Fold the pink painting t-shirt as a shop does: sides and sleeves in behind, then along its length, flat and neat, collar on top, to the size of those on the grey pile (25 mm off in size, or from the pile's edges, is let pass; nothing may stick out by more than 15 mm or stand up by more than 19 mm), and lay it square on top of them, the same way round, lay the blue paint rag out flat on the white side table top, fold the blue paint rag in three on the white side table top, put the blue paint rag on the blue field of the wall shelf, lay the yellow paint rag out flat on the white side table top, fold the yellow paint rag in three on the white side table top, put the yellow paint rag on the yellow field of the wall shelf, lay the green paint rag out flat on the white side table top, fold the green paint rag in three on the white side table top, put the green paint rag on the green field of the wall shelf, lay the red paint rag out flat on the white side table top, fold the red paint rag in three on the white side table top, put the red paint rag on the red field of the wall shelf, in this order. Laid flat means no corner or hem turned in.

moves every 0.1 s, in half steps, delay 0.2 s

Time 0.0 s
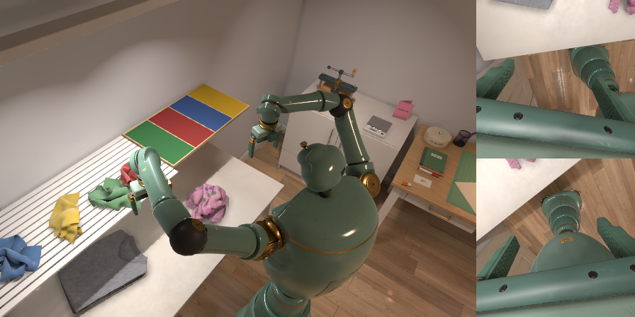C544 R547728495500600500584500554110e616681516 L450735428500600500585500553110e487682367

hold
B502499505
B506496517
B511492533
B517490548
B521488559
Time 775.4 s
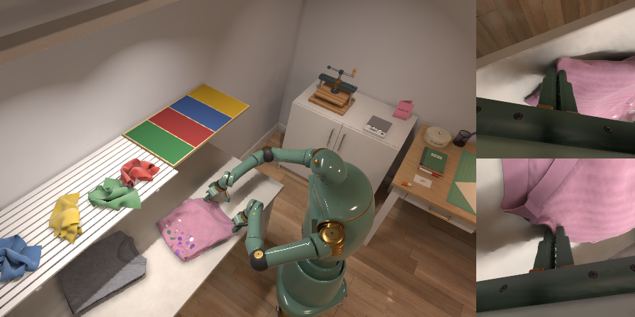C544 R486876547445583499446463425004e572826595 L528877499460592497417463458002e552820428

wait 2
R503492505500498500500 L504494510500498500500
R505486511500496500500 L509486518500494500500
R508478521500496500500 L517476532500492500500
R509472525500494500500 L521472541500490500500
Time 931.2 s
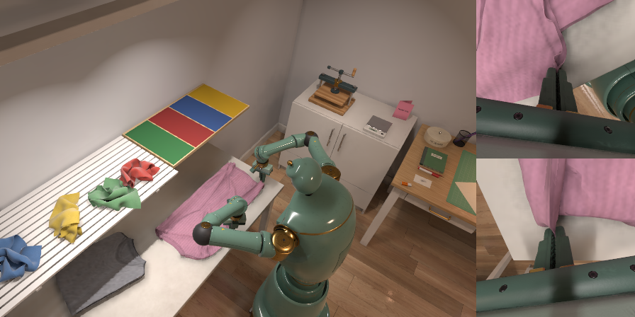C544 R570871584513599492415516550003e631807610 L524871495491600499599509511002e493792439

R534486479492500486500
R537494479489500483500
R538502478491496482500
R539508480491496482500
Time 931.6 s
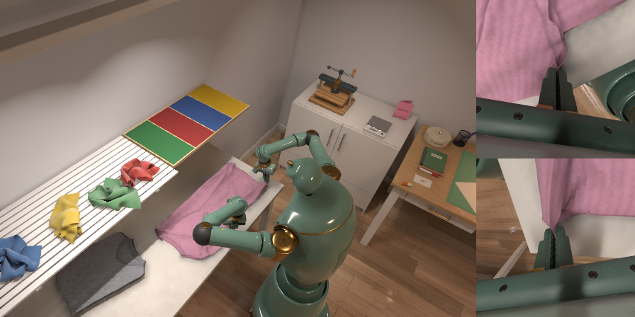C544 R578868580524596486417528548003e632804611 L524871495491600499599509511002e493792439

R542510481488496481500
R543510482489496483500
R534508486492496486500
R522504491495498489500
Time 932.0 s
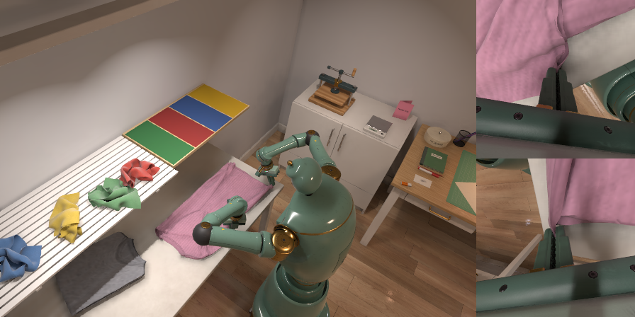C544 R585870576536591481420541544003e632805611 L524871495491600499599509511002e493792439

R511502495499498494500
hold
hold
hold
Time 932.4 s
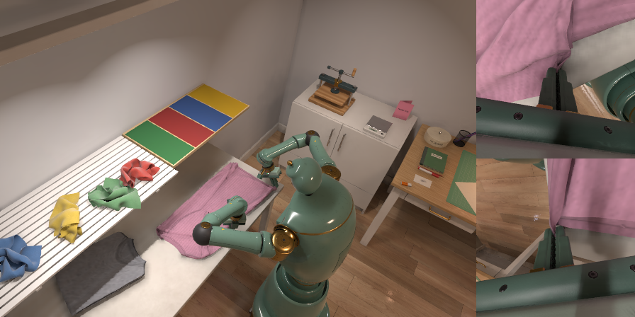C544 R589871574542588479422547541003e632805611 L524871495491600499599509511002e493792439

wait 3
R498496501502502503500 L497490495502504499500
R493492504503502508500 L493478493503506498500
R487490506505502511500 L488464491505508497500
R482488509508504516500 L480454491505510497500
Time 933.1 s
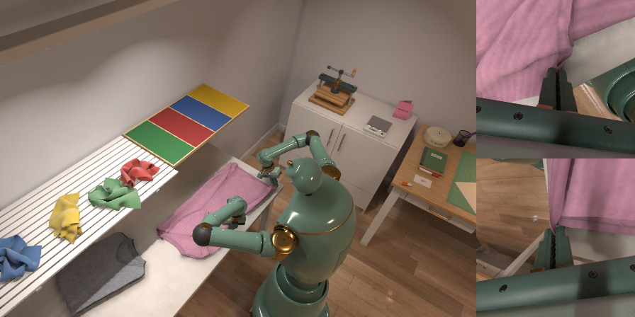C544 R589871575539590479421544542003e633805611 L523869494492600500599508509002e493791435

R480488513509506518500 L470456493503510498500
R480488513510504515500 L462466495503512501500
R478490514508502514500 L454474502501514502500
R476492515510502515500 L445478506502514503500
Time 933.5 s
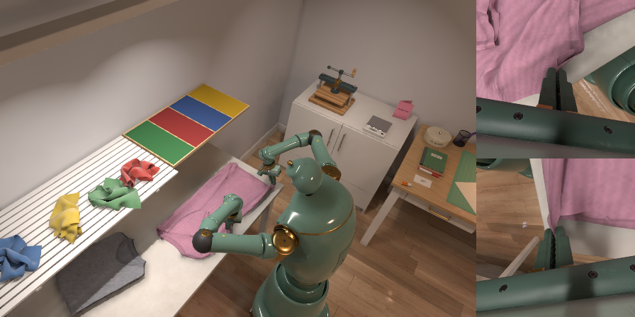C544 R584868577528595484418532547003e636804611 L517860493494600504600506501002e494788426

R477494517510504515500 L443478510502514503500
R479494515510504515500 L445480511500514504500
R477496517508502514500 L446486512500514504500
R474496519508502516500 L446492515501512506500
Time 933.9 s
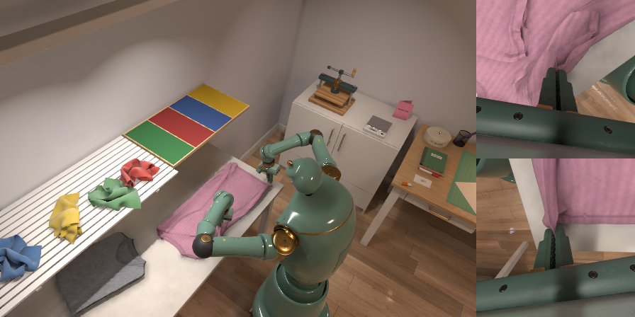C544 R579867581516598490416519551003e637804611 L504856495493600506599508490002e494788422

R471498521511502517500 L443498519504512510500
R473500521511502517500 L446504519505514511500
R472502522511504517500 L444506520505514511500
R471502521511504517500 L443506522506514513500
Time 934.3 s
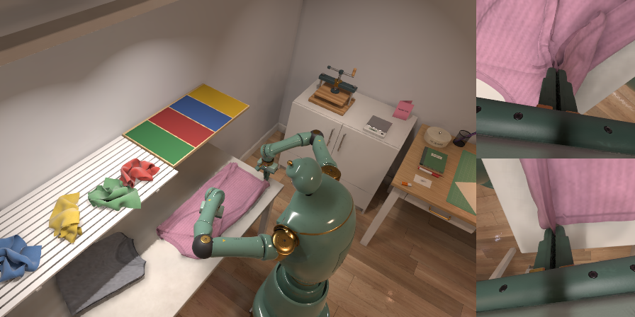C544 R573867586504600497415505553003e638805611 L492855499488599509597514480002e494790423

R471504521511502517500 L443510522506514513500
R471506521512502519500 L444514520506514513500
R469510522513504520500 L448518518507514515500
R468512525514504519500 L448524518508514516500
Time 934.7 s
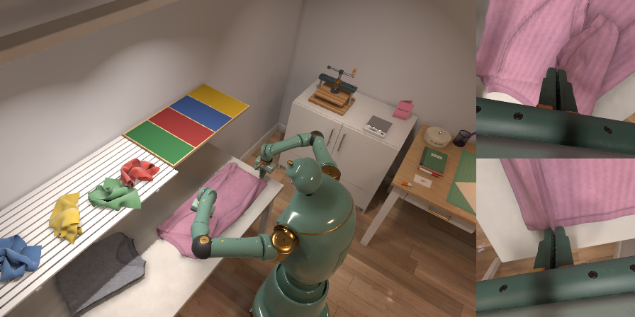C544 R566868590492600505417490555003e639807611 L480858503481597514593522471002e493794425

R470514523514504519500 L448528518509514518500
R472516522514504522500 L451530519507512519500
R478514518512502519500 L463526516505510516500
R486508511507502512500 L475516513505508511500
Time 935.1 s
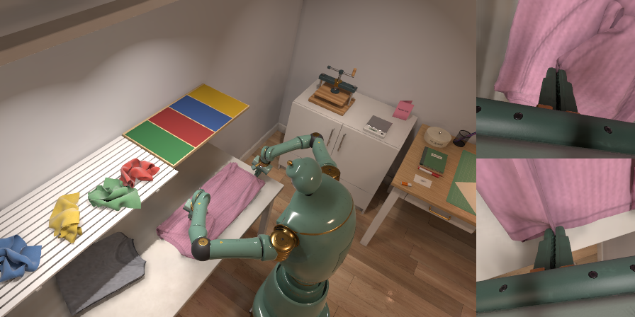C544 R560871595480597514421475555003e639809611 L469863507472594520587533464002e493798425

R493502504504500507500 L487506506504504507500
hold
L502500499
hold
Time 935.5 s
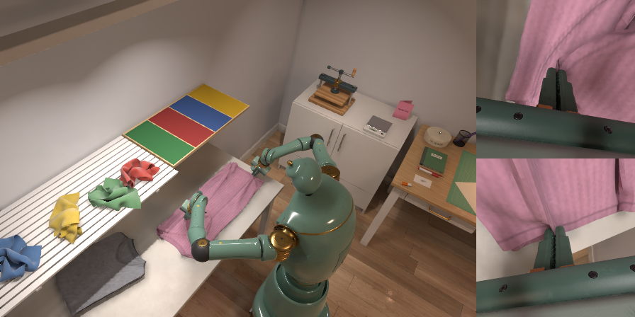C544 R557873597472594519423466554003e640812610 L464866509467591524583540461002e492802426

hold
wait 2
R499500503 L498500501
R496502505503502501500 L493502504502502503500
R494504506504502502500 L489506509503502505500
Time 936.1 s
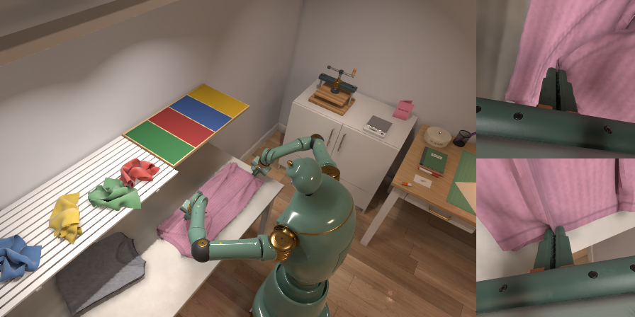C544 R557872597472594519423466554003e640812610 L465866509467591524583540461002e493802426

R494504509502500503500 L486508508503502505500
R492504510502500503500 L485508510504502507500
R492504510503500505500 L483508511504502507500
R494504509503500505500 L483508511503502508500
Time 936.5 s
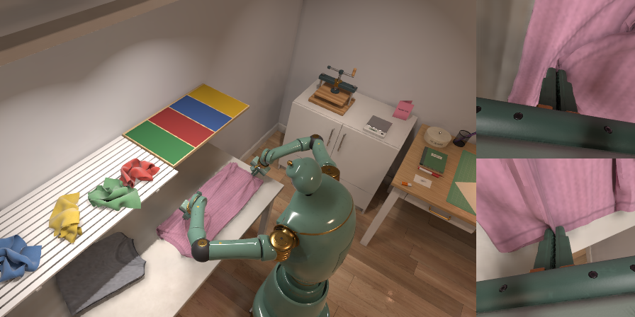C544 R556873599471593521424464554003e639812610 L462868511465590526581543461002e492804427

R494504509505500504500 L485508510503502508500
R495502508 L488506507
R496502505501500502500 L493504504502500503500
L497500502
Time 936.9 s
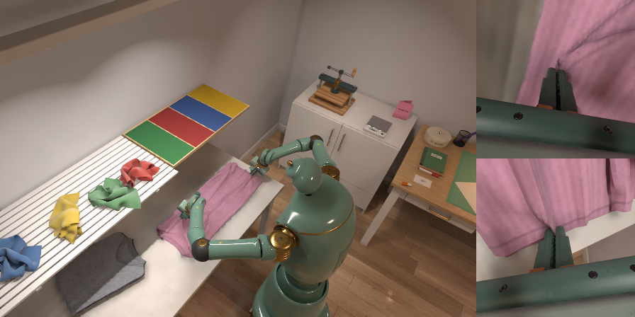C544 R554875601468592523425460553003e639813610 L459870513461588528578548460002e492806428

hold
hold
hold
hold
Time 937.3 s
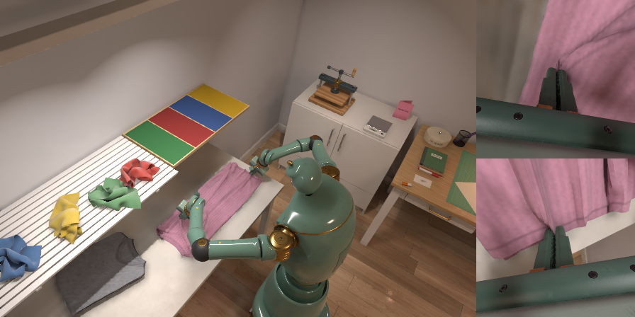C544 R553875602468592524425460553003e639814610 L457871514460587529578549461002e492806429

hold
L502498499
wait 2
R496502498 L498506501e500496504
R493506497500500500517 L496512505500500500517
R493504500 L494508506
R493500504500500500524 L492502505500500500522
R492496505 L492494505
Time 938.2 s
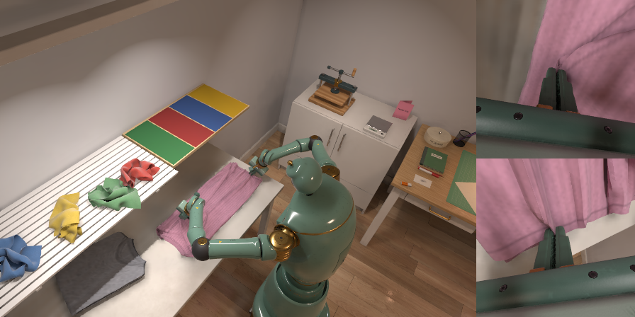C544 R552876601468592524425460553020e638814610 L457872514460587529578549461019e492806430

R493492507500500500504 L492486505501500502503
R493470507 L493464504
R490450504500500500503 L502446499499498498508
R476454510497498495500 L529446489498490489500
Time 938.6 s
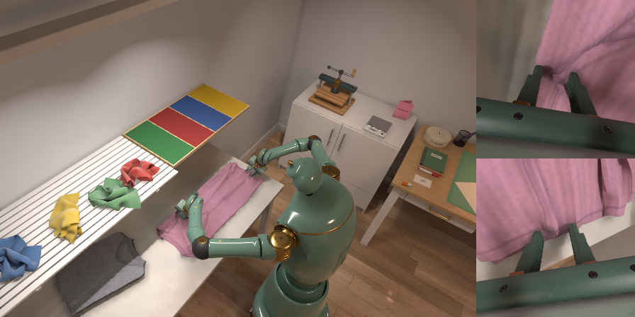C544 R551875603468592524426460553036e637814610 L455871515459587529578549461036e492806431

R458470519493496488500 L555456482496482482500
R451480523490496485500 L566464480492478476500
R452482525490498485500 L567464482492476476500
R452480525492498486500 L568464481492476476500
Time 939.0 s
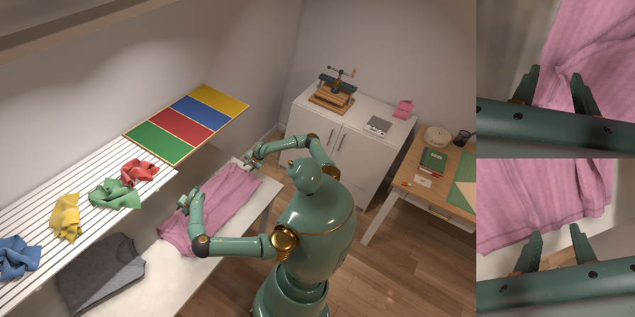C544 R544866606473594520422466553039e628809610 L462860513465591524585541467044e492798430

R454482521490496487500 L568466481493476474500
R471488511 L567466482493476474500e504458507
R490494504499500498500e486490497 L562466485492478476500
L541476491494486487500
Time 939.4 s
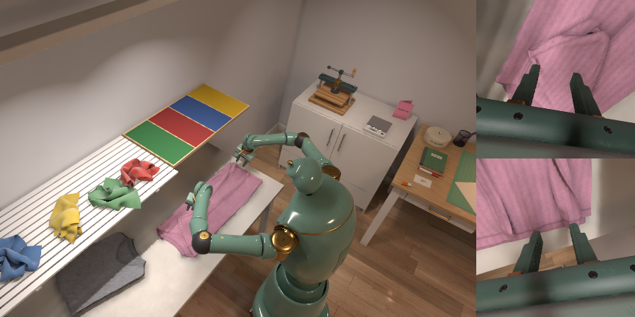C544 R534862611482598511418479554039e615807607 L477852509479597514595524482044e493790430

R502498499
hold
L502500499499500498500
hold
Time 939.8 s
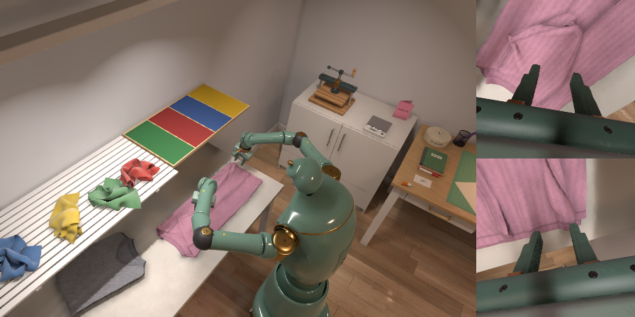C544 R533862611483598512418479554039e615806607 L484848508485598510598516490044e494787431

L502498499
R500500500500500500503
R497504507498500497500
R493508511496502493492
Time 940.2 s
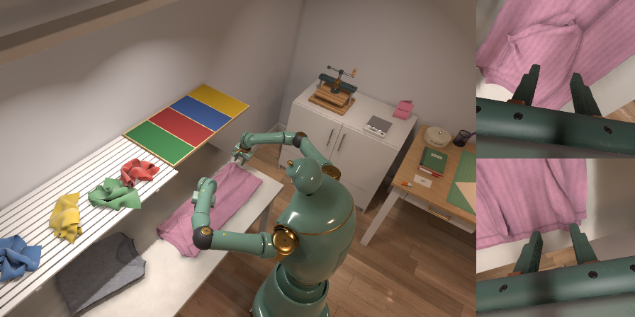C544 R533862611483598512418479554039e615806607 L484848508486598510598515490044e493787431

R484514517492502486500
R478518521489504483496
R478522521487504482500
R483524518488504484500
